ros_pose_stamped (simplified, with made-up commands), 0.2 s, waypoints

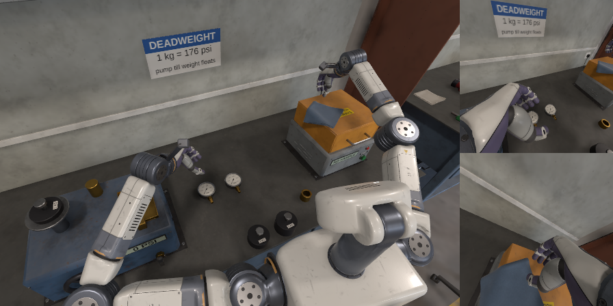R 760 -342 1256, 0 0 -100, 100 -8 0, 31, tips 15 24 125, 21 69 125, 4 69 126, -12 70 122, -28 72 109. L 456 274 1244, 3 -64 -77, -100 -5 0, 51, tips 15 -14 124, 21 -80 125, 4 -79 125, -12 -80 122, -27 -81 109. Base. Camera -92 311 1854, 68 -18 -72, -24 -97 1
right_pose: {position: {x: 0.7595, y: -0.3416, z: 1.2556}, orientation: {x: 0.734, y: 0.679, z: 0.001, w: 0.002}}
right_gripper: {position: 0.0306}
right_thumb: {thumb_x: 0.0149, thumb_y: 0.0239, thumb_z: 0.1247}
right_index: {index_x: 0.0209, index_y: 0.0695, index_z: 0.1251}
right_middle: {middle_x: 0.0041, middle_y: 0.0695, middle_z: 0.1256}
right_ring: {ring_x: -0.0124, ring_y: 0.0696, ring_z: 0.1217}
right_little: {little_x: -0.0276, little_y: 0.0719, little_z: 0.1092}
left_pose: {position: {x: 0.4562, y: 0.2737, z: 1.2440}, orientation: {x: 0.683, y: -0.646, z: 0.248, w: 0.235}}
left_gripper: {position: 0.0507}
left_thumb: {thumb_x: 0.0151, thumb_y: -0.0139, thumb_z: 0.1245}
left_index: {index_x: 0.0206, index_y: -0.0797, index_z: 0.1253}
left_middle: {middle_x: 0.0037, middle_y: -0.0794, middle_z: 0.1248}
left_ring: {ring_x: -0.0125, ring_y: -0.0801, ring_z: 0.1218}
left_little: {little_x: -0.0274, little_y: -0.0815, little_z: 0.1092}
base: {forward: 0.0000, left: 0.0000, turn_left: 0.000}

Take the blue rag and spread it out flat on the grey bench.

right_pose: {position: {x: 0.7780, y: -0.3496, z: 1.2096}, orientation: {x: 0.734, y: 0.679, z: -0.002, w: -0.001}}
right_gripper: {position: 0.0304}
right_thumb: {thumb_x: 0.0151, thumb_y: 0.0244, thumb_z: 0.1250}
right_index: {index_x: 0.0209, index_y: 0.0696, index_z: 0.1251}
right_middle: {middle_x: 0.0041, middle_y: 0.0699, middle_z: 0.1249}
right_little: {little_x: -0.0274, little_y: 0.0722, little_z: 0.1092}
left_pose: {position: {x: 0.4570, y: 0.2734, z: 1.2438}, orientation: {x: 0.683, y: -0.646, z: 0.247, w: 0.235}}
left_gripper: {position: 0.0508}
left_thumb: {thumb_x: 0.0145, thumb_y: -0.0138, thumb_z: 0.1246}
left_index: {index_x: 0.0206, index_y: -0.0795, index_z: 0.1253}
left_middle: {middle_x: 0.0037, middle_y: -0.0792, middle_z: 0.1247}
left_ring: {ring_x: -0.0125, ring_y: -0.0803, ring_z: 0.1218}
left_little: {little_x: -0.0274, little_y: -0.0813, little_z: 0.1097}
base: {forward: 0.0000, left: -0.0001, turn_left: 0.000}
